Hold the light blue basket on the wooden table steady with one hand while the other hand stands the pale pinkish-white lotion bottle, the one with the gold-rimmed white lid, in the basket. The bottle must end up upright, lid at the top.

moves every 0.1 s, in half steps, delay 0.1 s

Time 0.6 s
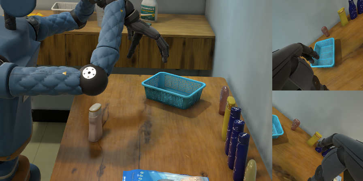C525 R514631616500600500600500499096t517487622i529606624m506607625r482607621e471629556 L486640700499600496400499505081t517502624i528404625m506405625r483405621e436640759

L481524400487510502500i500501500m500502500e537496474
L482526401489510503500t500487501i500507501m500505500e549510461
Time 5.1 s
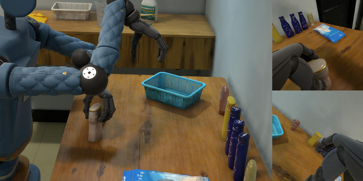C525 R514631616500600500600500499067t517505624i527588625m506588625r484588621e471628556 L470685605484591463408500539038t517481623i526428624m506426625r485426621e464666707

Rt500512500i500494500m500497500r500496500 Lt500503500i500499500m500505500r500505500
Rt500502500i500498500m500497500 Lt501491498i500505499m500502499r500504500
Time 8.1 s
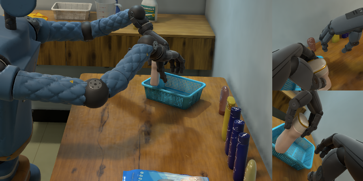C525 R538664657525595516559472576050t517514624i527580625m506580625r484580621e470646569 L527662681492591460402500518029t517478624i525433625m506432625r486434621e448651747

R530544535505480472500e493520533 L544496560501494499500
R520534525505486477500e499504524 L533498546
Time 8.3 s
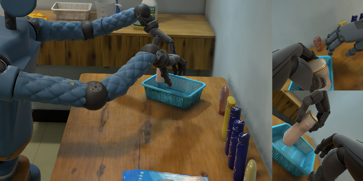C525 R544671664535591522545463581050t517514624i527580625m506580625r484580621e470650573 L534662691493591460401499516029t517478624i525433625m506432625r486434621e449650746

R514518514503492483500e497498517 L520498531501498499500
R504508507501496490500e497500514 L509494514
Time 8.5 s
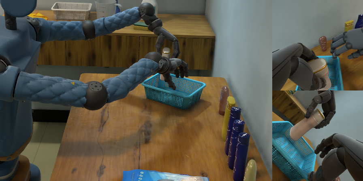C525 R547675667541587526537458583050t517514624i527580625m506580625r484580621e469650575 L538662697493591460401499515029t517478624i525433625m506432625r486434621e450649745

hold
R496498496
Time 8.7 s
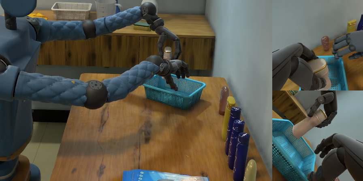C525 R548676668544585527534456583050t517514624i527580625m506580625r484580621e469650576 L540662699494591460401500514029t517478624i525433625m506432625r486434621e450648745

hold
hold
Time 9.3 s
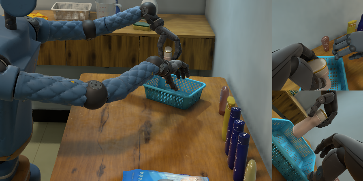C525 R548676668545585527534456583050t517514624i527580625m506580625r484580621e469650576 L540662699494592460401500514029t517478624i525433625m506432625r486434621e450648745

hold
R494496497
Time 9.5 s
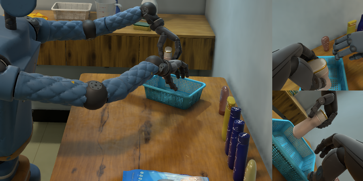C525 R548676668545585527534456583050t517514624i527580625m506580625r484580621e469650576 L540662699494592460401500514029t517478624i525433625m506432625r486434621e451648745

hold
R496498499
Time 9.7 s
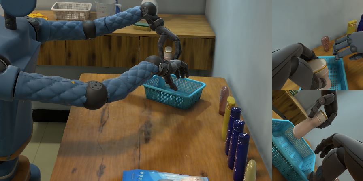C525 R547676668545585527534456583050t517514624i527580625m506580625r484580621e469650575 L540662699494592460401500514029t517478624i525433625m506432625r486434621e451648745

R499512501e499500513
R500530506e499500518
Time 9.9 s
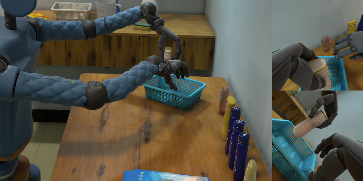C525 R548676668545585527534456583050t517514624i527580625m506580625r484580621e469650576 L540662699494592460401500514029t517478624i525433625m506432625r486434621e451648745

R500546508500500500500e496502524
R499556507e496506527
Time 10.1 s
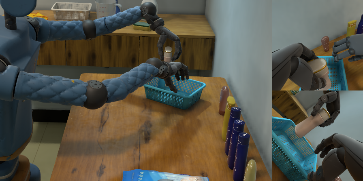C525 R548679669544585527534456583050t517514624i527580625m506580625r484580621e469650577 L540662699494592460401500514029t517478624i525433625m506432625r486434621e451648745

R497548503500500500500e495508523
R496532499e496512516
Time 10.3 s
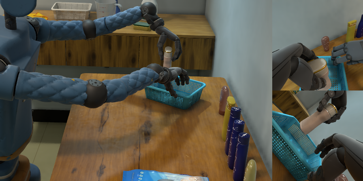C525 R548685670544585527534456583050t517514624i527580625m506580625r484580621e469650579 L540662699494592460401500514029t517478624i525433625m506432625r486434621e451648745

R496514496
hold
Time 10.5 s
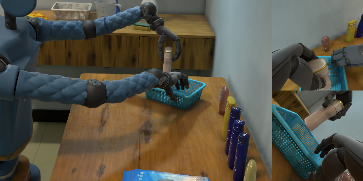C525 R549690670544586527534456583050t517514624i527580625m506580625r484580621e468651580 L540662699494592460401500514029t517478624i525433625m506432625r486434621e451648745

hold
hold
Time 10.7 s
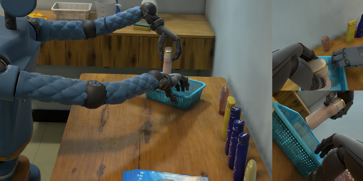C525 R549691670544586527534456583050t517514624i527580625m506580625r484580621e468652580 L540662699494592460401500514029t517478624i525433625m506432625r486434621e451648745

Lm500507498r500502500
hold
hold
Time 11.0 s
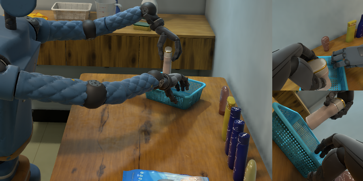C525 R549691670544586527534456583050t517514624i527580625m506580625r484580621e468652581 L540662699494592460401500514029t517478624i525433625m506432625r486434621e451648745

R493494499
hold
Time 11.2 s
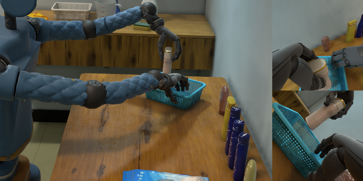C525 R549691670544586527534456583050t517514624i527580625m506580625r484580621e468652581 L540662699494592460401500514029t517478623i525433625m506432625r486434621e451648745

hold
hold
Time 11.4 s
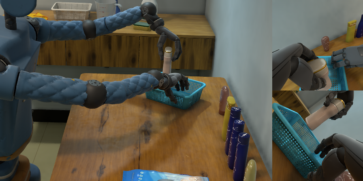C525 R549691670544586527534456583050t517514624i527580625m506580625r484580621e468652581 L540662699494592460401500514029t517478623i525433625m506432625r486434621e451648745

Rt500505500i500495500m500495500r500495500 Lt502478494i499513496r500503499
Lm500507498
Rt500505500i500495500m500495500r500495500 Lt502479495i499512497m500506498
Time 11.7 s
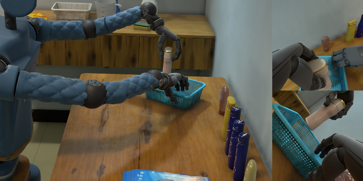C525 R549691670544586527534456583046t517516624i526578625m506578625r485578621e468652581 L540662699494592460401500514029t517478623i525433625m506432625r486434621e451648745

Rt500504500i500495500m500495500r500495500 Lt502480495r500502500
Rt500504500i500495500m500495500r500495500 Li499511497
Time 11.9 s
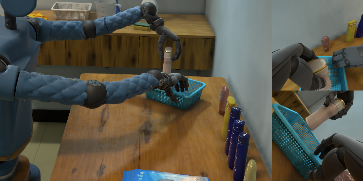C525 R549691670544586527534456583040t517518624i526575625m506575625r485575621e468652581 L540662699494592460401500514029t517478624i525433625m506432625r486434621e451648745

Rt500504500i500495500m500495500r500495500
Rt500504500i499495500m500495500r500495500 Lr500503499
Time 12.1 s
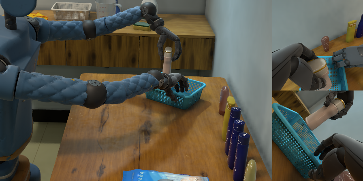C525 R549691670544586527534456583034t517521624i526572625m506571625r485572621e468652581 L540662699494592460401500514030t517478623i525433625m506432625r486434622e451648745

Rt500505500i499495500m500495500r500495500
Rt500505500i499495500m500495500r500495500
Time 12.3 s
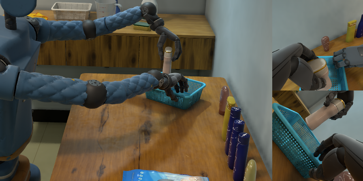C525 R549691670544586527534456583029t517523624i525569625m506568625r485569621e468652581 L540662699494592460401500514030t517478623i525433625m506432625r486434621e451648745

Rt500505500i499494500m500495500r500495500
Rt500505500i499494500m500495500r500495500
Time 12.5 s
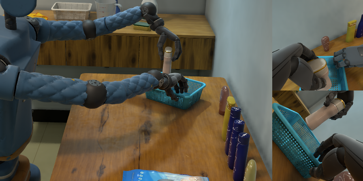C525 R549691670544586527534456583023t517526624i525566625m506565625r486566621e468652581 L540662699494592460401500514030t517478623i525433625m506432625r486434621e451648745

Rt500505500i499494500m500495500r500494500
Rt500505500i499494500m500495500r500494500
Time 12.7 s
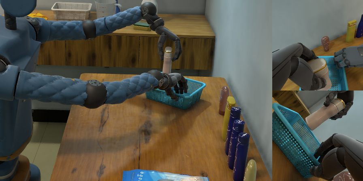C525 R549691670544586527534456583019t517528624i525563625m506563625r486564621e468652581 L540662699494592460401500514030t517478623i525433625m506432625r486434621e451648745

Rt500505500i499494500m500495500r501494500
Rt500505500i499494500m500495500r501494500 Lt501481496
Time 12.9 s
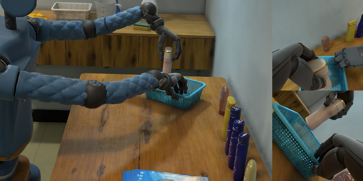C525 R549691670544586527534456583012t517531624i525559625m506560625r486560621e468652581 L540662699494592460401500514030t517478623i525433625m506432625r486434621e451648745

Rt500506500i499494500m500494500r501494500
Rt500501500i500498500m500494500r500495500
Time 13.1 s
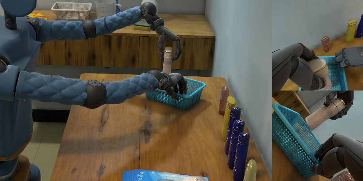C525 R549691670544586527534456583006t517533624i524556626m506556625r487556621e468652581 L540662699494592460401500514030t517479624i525433625m506432625r486435621e451648745

Rt500505498i500495498m500499499r501494500
Rt501512496i499492496m500499498
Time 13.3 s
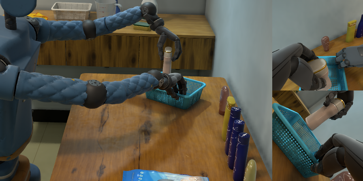C525 R549691670544586527534456583005t517533625i524555626m506554625r487553621e468652581 L540662699494592460401500514030t517479624i525433625m506432625r486435621e451648745

Rt502520493i499489495m500498497
R493496496t502520493i499489495m500497498r500495498 L497506497
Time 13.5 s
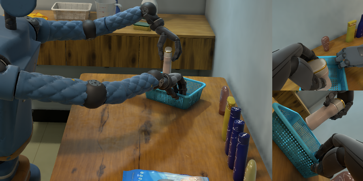C525 R549691670544586527534456583003t517535624i524554625m506554624r487551622e468652581 L540662699494592460401500514030t517479624i525433625m506432625r486435621e451648745

L499526499
R494498497t502517494 L497550500e492520503
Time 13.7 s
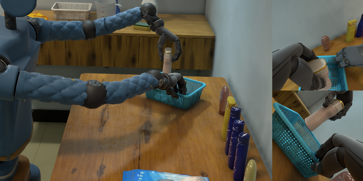C525 R549691670544585527534456583001t517537623i524554625m506554623r487551622e468652580 L540663699494592460401500514030t517479624i525433625m506432625r486435621e450649745

L497572500e489528503
R494498497r500494497 L497576500
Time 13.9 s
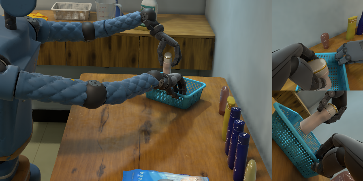C525 R549691670544585527534456583001t517537623i524554625m506553623r487551622e468652580 L540670699494592460401500514030t517479624i525433625m506432625r486435621e449651746

L499562499
L499542499
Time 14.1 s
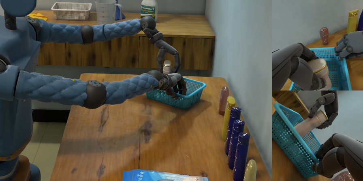C525 R549692670544585527534456583001t517537623i524554625m506553623r487551622e468652580 L540679699494592460401500514030t517479624i525433625m506432625r486435621e448655746

L497526497
L497514497
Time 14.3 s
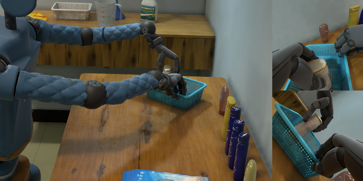C525 R549692670544585527534456583000t518537623i524554625m506553623r487550621e468652580 L540683699494592460401500514030t517479624i525433625m506432625r486435621e447657746

L497504497
R494496497
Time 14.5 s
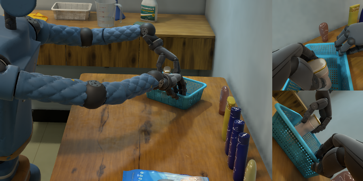C525 R549692670544585527534456583001t518537623i524554625m506553623r487550621e468652580 L540684699494591460401500514030t517479624i525433625m506432625r486435621e446658746

hold
hold
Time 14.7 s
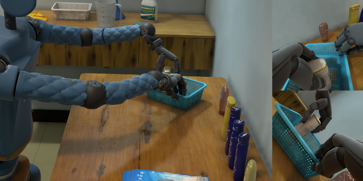C525 R549692670544585527534456583001t518537623i524554625m506553623r487550621e468652580 L540684699495592460401500514030t517479624i525433625m506432625r486435621e446658746

Lt501489498i500506499m500503499r500501500
Lt500499500i500501500m500501500r500501500
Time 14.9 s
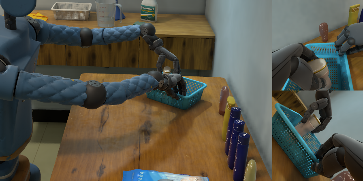C525 R549692670544585527534456583000t518537623i524554625m506553623r487550621e468652580 L540684699495592460401500514030t517479624i525433625m506432625r486435621e446658746

Lt500501500i500499500m500499500r500499500
Rt500517494i499488496m500499500 Lt500501500i500498500m500498500r500498500
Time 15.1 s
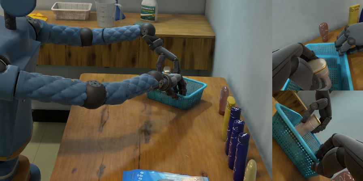C525 R549692670544585527534456583000t518537623i524554625m506553623r487550621e468652580 L540684699495592460401500514031t517480624i525433625m506432625r486434621e446658746

Lt500501500i500498500m500497500r500497500
Lt500502500i500497500m500497500r500497500
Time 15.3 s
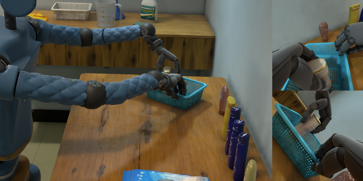C525 R549692670544585527534456583000t518537623i524554625m506553623r487550621e468652580 L540685699494592460401500514033t517481624i525432625m506431625r486434621e446658746

Lt500507500i501491500m500492500r499490500
Lt500511500i501486500m500487500r499486500
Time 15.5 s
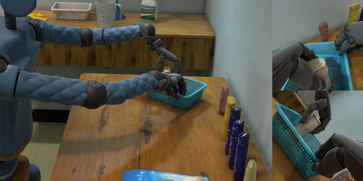C525 R549692670544585527534456583001t517537623i524554625m506553624r487550621e468652580 L540685699494592460401500514036t517482624i526430625m506429625r485431621e446658746

Lt500513500i502484500m500485500r499487500
Lt500508500m500489500r499487500
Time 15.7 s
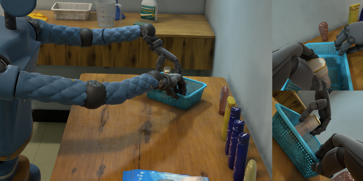C525 R549692670544585527534456583001t517537623i524554625m506553624r487550621e468652580 L540685699494592460401500514052t517489624i527420625m506420625r485422621e446658746

hold
hold
